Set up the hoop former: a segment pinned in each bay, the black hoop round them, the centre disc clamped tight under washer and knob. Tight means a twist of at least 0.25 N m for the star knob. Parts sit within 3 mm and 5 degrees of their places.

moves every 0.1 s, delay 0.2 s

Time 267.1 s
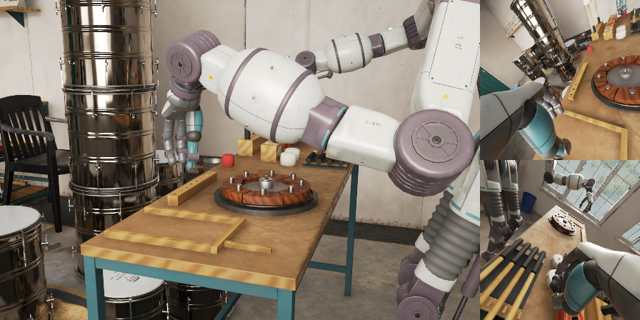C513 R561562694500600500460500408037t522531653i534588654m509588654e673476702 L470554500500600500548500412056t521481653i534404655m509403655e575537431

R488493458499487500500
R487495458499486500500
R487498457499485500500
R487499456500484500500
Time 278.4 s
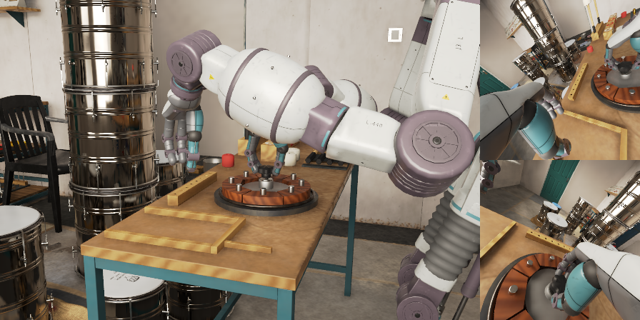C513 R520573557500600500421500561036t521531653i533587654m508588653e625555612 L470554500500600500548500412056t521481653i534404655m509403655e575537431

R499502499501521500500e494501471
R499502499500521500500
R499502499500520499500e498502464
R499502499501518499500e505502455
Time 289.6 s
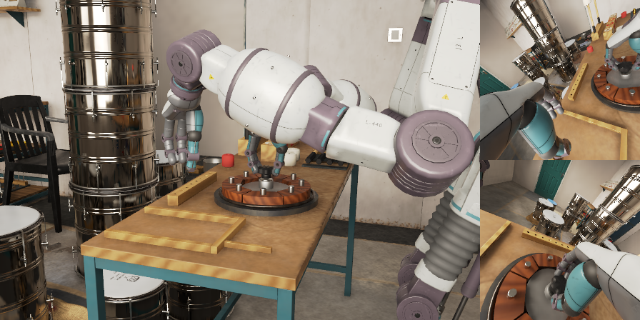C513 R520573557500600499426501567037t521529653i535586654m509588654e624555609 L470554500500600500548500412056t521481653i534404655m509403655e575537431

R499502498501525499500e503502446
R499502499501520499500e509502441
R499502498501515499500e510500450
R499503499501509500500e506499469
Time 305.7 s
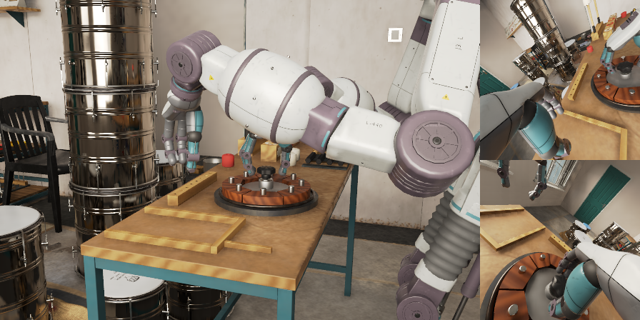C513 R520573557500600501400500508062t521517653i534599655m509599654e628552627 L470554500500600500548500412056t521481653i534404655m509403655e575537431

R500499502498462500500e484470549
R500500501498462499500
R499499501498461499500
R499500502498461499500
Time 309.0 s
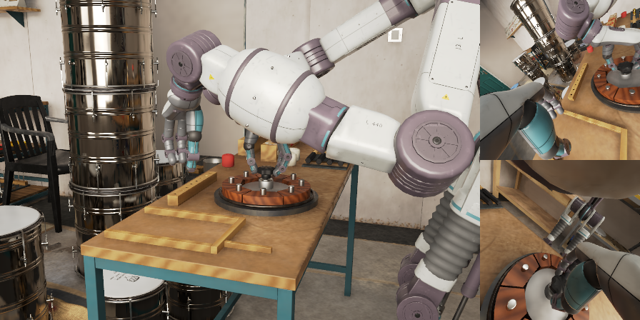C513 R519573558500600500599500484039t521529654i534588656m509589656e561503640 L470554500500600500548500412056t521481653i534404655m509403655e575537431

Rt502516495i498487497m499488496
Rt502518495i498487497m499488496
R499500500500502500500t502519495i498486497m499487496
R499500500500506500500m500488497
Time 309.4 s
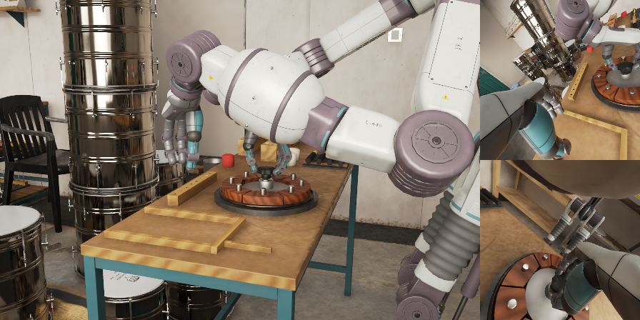C513 R519573558500600500599500484037t521531653i534588655m509589654e561503640 L470554500500600500548500412056t521481653i534404655m509403655e575537431

R499500500500511500500
R499500501500517500500
R499500501500522500500
R500500501500526500500
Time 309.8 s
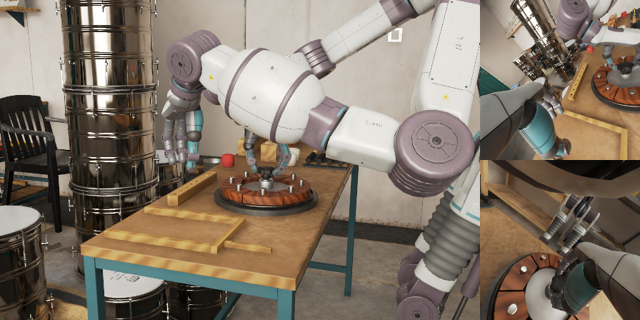C513 R519573558500600500596500473037t522531653i534588655m509589655e563503642 L470554500500600500548500412056t521481653i534404655m509403655e575537431

R500500501500529501500e520508521
R499500501500530501500e522507522
R499500501499530500500e524508521
R499500501499529500500
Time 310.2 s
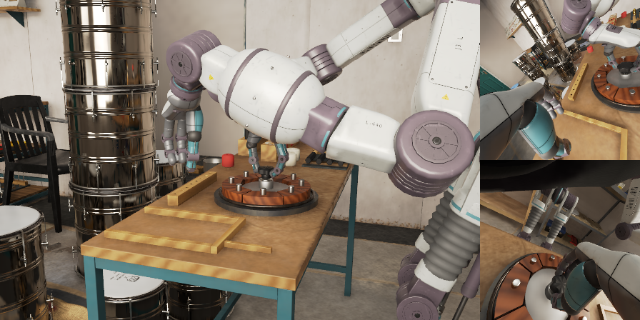C513 R519573558500600501580500440037t522531653i534588655m509589655e569507648 L470554500500600500548500412056t521481653i534404655m509403655e575537431

R500500501499529501500
R500500501499529501500
R500500501499530501500
R500500501500530500500
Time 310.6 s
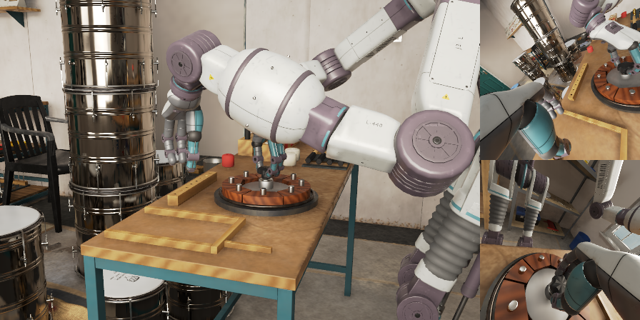C513 R519573558500600500549500413037t522531653i534588655m509588655e579511656 L470554500500600500548500412056t521481653i534404655m509403655e575537431

R500500501500529500500
R500500500499529501500
R500500500499530501500
R500500500500530501500e525508511
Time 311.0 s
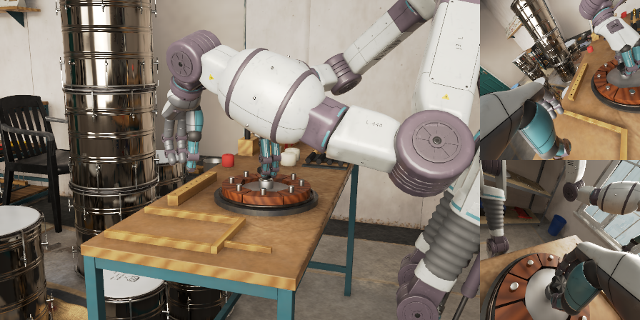C513 R519573558501600501515500401037t522530653i534587655m509588655e590514662 L470554500500600500548500412056t521481653i534404655m509403655e575537431

R500500500500529501500
R500500500500528501500
R500500500500529501500t500521495m500490497
R500500500500529501500
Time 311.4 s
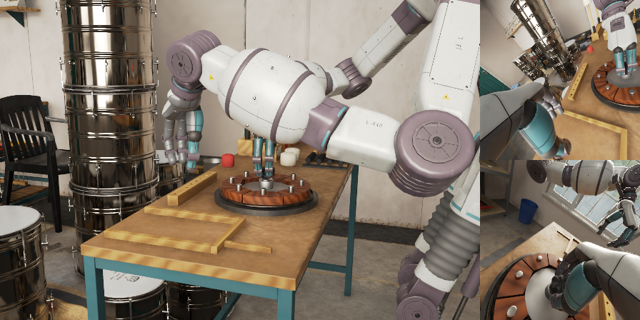C513 R520573558501600500468500405037t522530653i534587655m509588654e600518666 L470554500500600500548500412056t521481653i534404655m509403655e575537431

R500500500500529501500
R500500500500529501500
R500500500500529501500
R500500500500529500500
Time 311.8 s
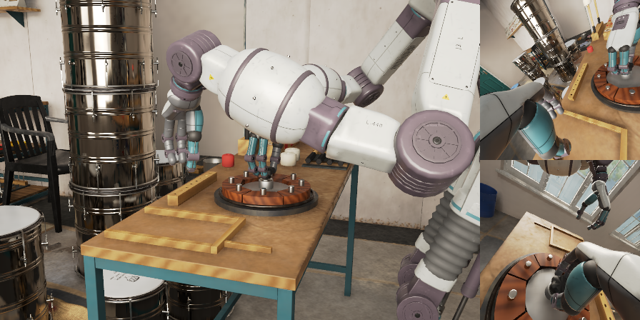C513 R520573558500600500433500426037t522530653i534587655m509588655e610525664 L470554500500600500548500412056t521481653i534404655m509403655e575537431

R499500500501528500500
R499500499501528501500
R500500499501529501500
R500500499501529501500e511522466
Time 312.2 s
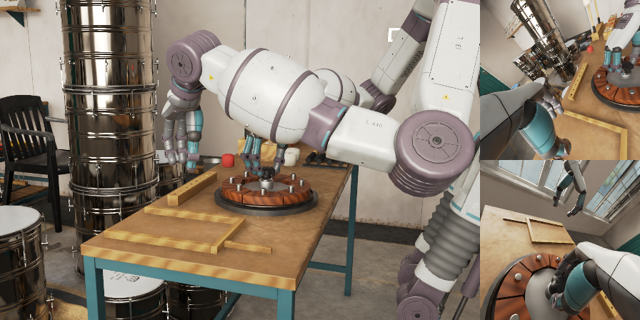C513 R520573558501600499409500459037t521529653i534586655m509587654e618536655 L470554500500600500548500412056t521481653i534404655m509403655e575537431

R499500499501529500500e507520465
R499500499501528500500
R500500499501528500500
R500500499501529500500
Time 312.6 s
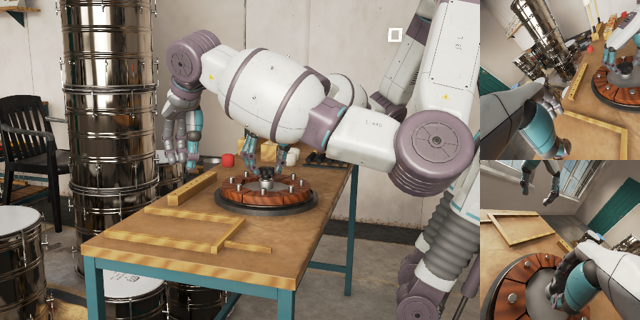C513 R520573557500600499400500500037t521529653i534586655m509587654e623545641 L470554500500600500548500412056t521481653i534404655m509403655e575537431

R499500499502529500500e499514459
R499500499502528500500e496511459
R499500499501528500500e495510459
R499500499501529500500e494508458
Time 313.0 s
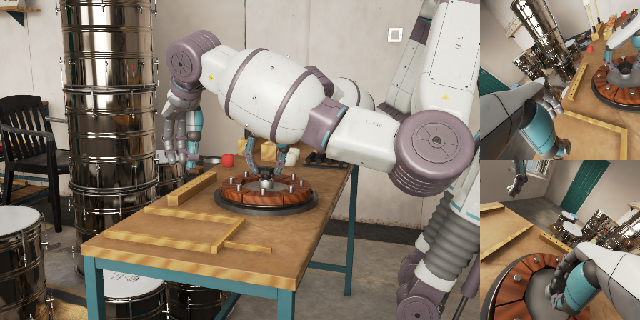C513 R519573557500600499408500540037t521529653i534586655m509587654e625552625 L470554500500600500548500412056t521481653i534404655m509403655e575537431

R499500499501529499500
R499500499501528499500
R499500499501526499500
R499500499501524500500t503521495i498490498
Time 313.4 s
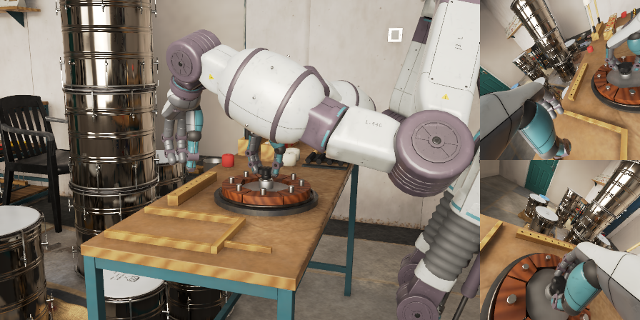C513 R519573557500600499433501574037t520529653i534586655m509587654e624556608 L470554500500600500548500412056t521481653i534404655m509403655e575537431

R499500499501520500500e501502456
R499500499501514499500t504522495e507502456
R500500499501509499500e506500467
Re502499485
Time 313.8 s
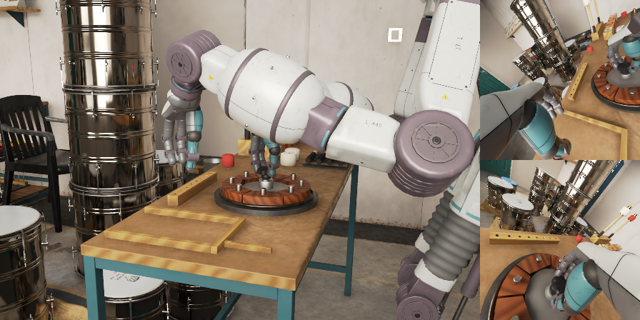C513 R519573557499600499460501592037t520529653i534586655m509587654e623557591 L470554500500600500548500412056t521481653i534404655m509403655e575537431

R499500499
hold
hold
Rt501511498i499495499m500495499
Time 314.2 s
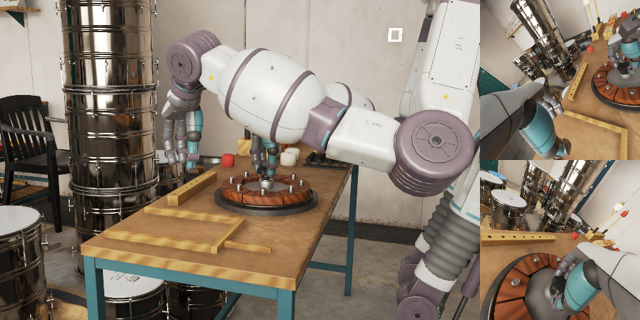C513 R519573557500600500465500594037t521529653i534586655m509587655e625557583 L470554500500600500548500412056t521481653i534404655m509403655e575537431

Rt500499500i500499500m500499500
Ri500501500m500501500
hold
Rt501500500i500501500m500501500
Rt500499500i500501500m500501500
Rt500496500i500504500m500503500
Rm500504500
Rt500498500i500502500
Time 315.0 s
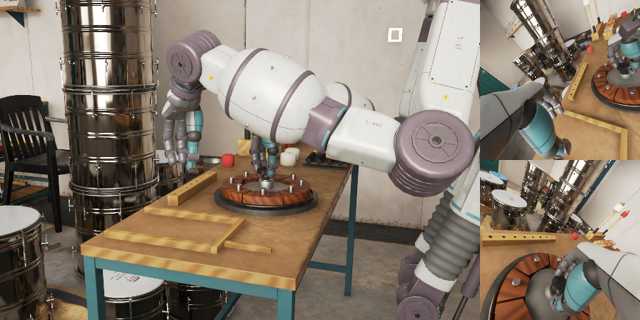C513 R519573557500600500465500594042t521527653i534589655m509590655e624557583 L470554500500600500548500412056t521481653i534404655m509403655e575537431

Rm500500499
Rt501498500i500502500m500501500
Rt501496500i500504500m500502500
Rt501497500
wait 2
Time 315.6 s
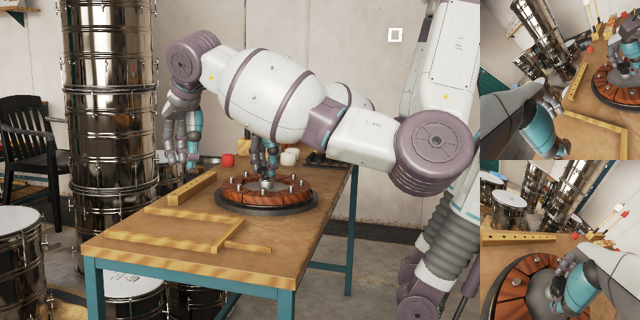C513 R519573557500600500465500594051t521523653i534593655m509594655e624557583 L470554500500600500548500412056t521481653i534404655m509403655e575537431

hold
Rt500497500i500502500m500502500
Rt500496500i500504500m500504500
Rt500496500
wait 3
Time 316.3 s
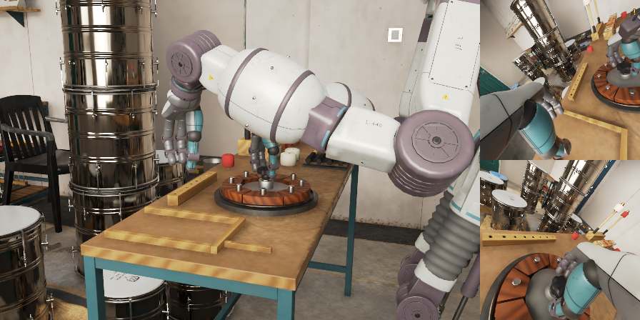C513 R519573557500600500465500594061t521518653i534599655m509599655e624557583 L470554500500600500548500412056t521481653i534404655m509403655e575537431

R500499500500497500500e498500508
R500499500500492500500e496500523
R500500500500485500500e497500535
R501501500500477500500e502500539
R501500501499471500500e507500543
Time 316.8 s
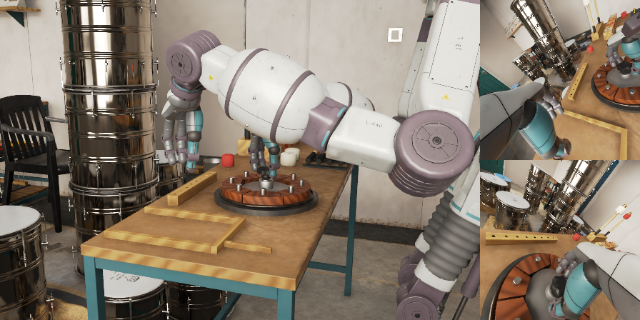C513 R519573557500600500460500592062t521517653i534599655m509599655e624557587 L470554500500600500548500412056t521481653i534404655m509403655e575537431

R501500501499466500500e509498549
R501500501499462500500e509495554
R501500501499461500500e509492553
R502500501499461500500e511491548
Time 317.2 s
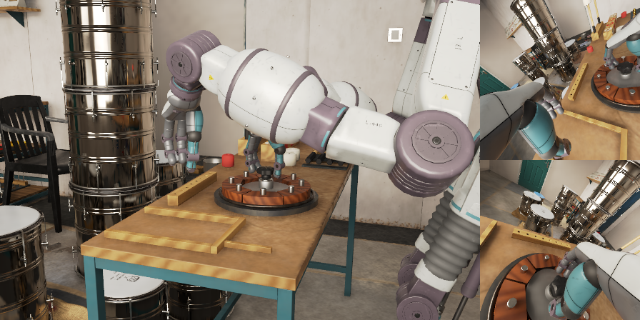C513 R519573557500600501428500570062t521517653i534599655m509599655e625556604 L470554500500600500548500412056t521481653i534404655m509403655e575537431

R501499501498461500500e507488549
R501499501498461500500e500483553
R500499501498462500500e494478555
R500499502498462500500e490475553
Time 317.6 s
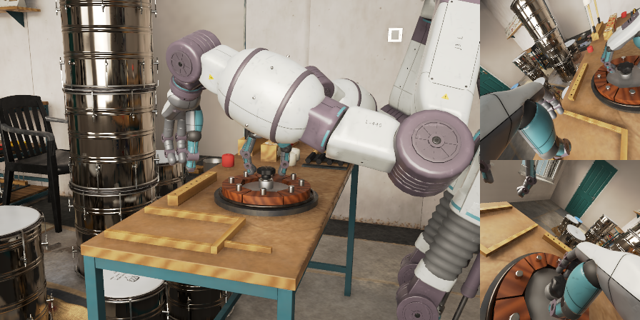C513 R520573557500600501402500521062t521517653i534599655m509599655e628553625 L470554500500600500548500412056t521481653i534404655m509403655e575537431

R500500502498461500500e486472551
R500500502498461500500
R499499502498462499500
R499499501498462499500
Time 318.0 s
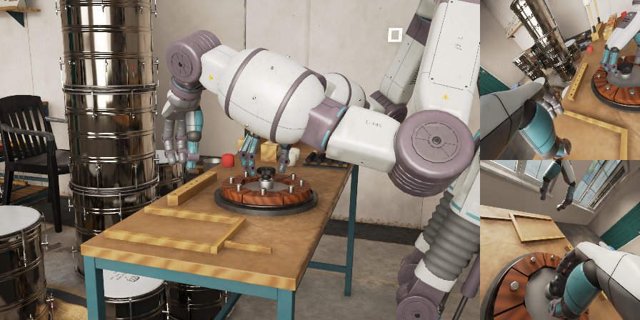C513 R520573557500600502406500467062t521517653i534599655m509599655e623543646 L470554500500600500548500412056t521481653i534404655m509403655e575537431

R498500501498461499500
R498500502498461499500
R498499502498461499500
R498499501499462499500
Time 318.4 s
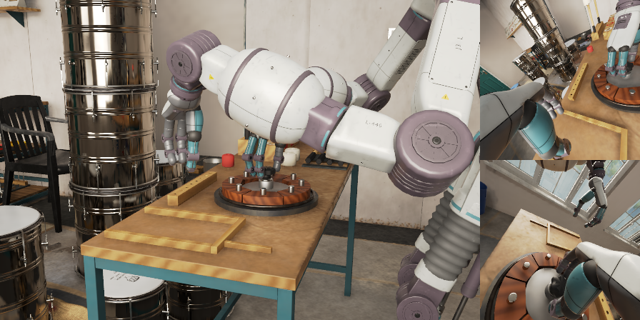C513 R520573558499600501437501423062t521517653i534599655m509599655e613530660 L470554500500600500548500412056t521481653i534404655m509403655e575537431

R498499500499462499500
R499500500499461499500
R498499499500461499500
R498499499500461499500
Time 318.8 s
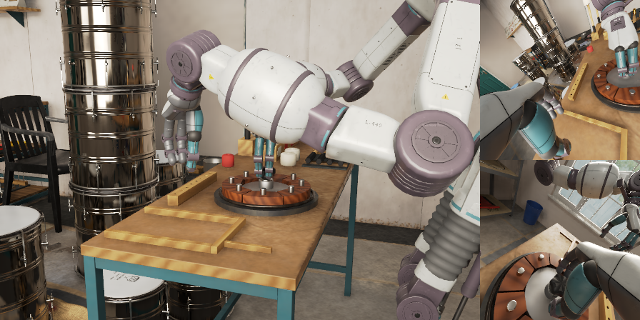C513 R519573559499600501486500401062t521517653i534599655m509599655e599519664 L470554500500600500548500412056t521481653i534404655m509403655e575537431

R498499499500461498500
R498500499500461498500
R498500499501461499500
R499500498501461500500e462481476
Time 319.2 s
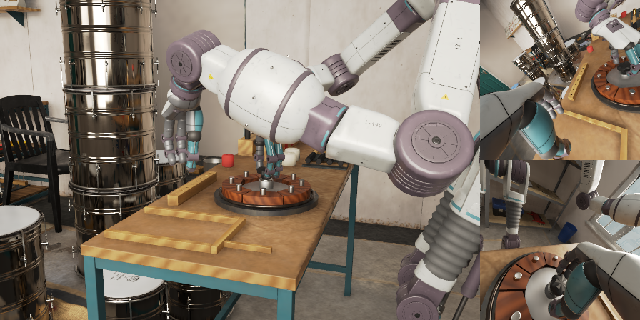C513 R519573559499600499540500409062t521517653i534599655m509599655e585514658 L470554500500600500548500412056t521481653i534404655m509403655e575537431

R499499498501461500500e462478476
R498499499501464499500e467481475
R499500499501467499500e474486476
R499500499501473500500
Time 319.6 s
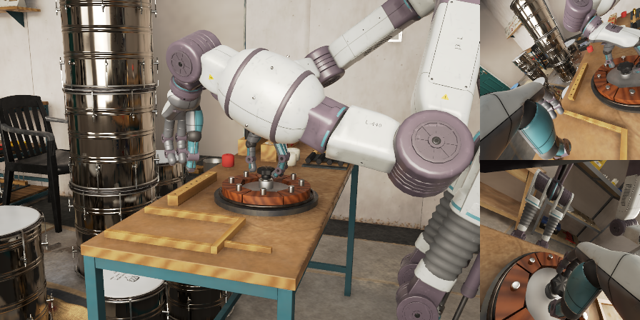C513 R518573558499600499582500443062t521517653i534599655m509599655e570507649 L470554500500600500548500412056t521481653i534404655m509403655e575537431

R500499498501480500500
R500500499501487500500
hold
hold
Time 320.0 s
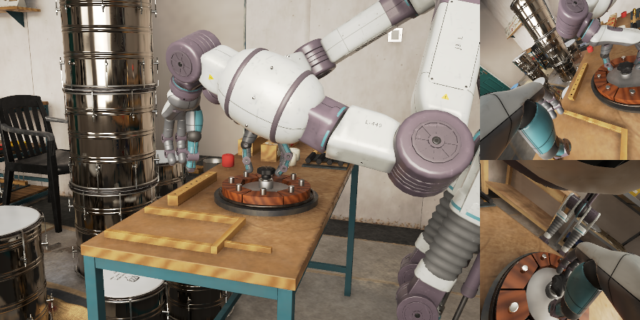C513 R518573558500600499598500479062t521517653i534599655m509599655e562503642 L470554500500600500548500412056t521481653i534404655m509403655e575537431

hold
Rt500503500i500498500m500498500
Rt500507500i500494500m500494500
Rt500510500i500491500m500491500
Rt500511500i500489500m500489500
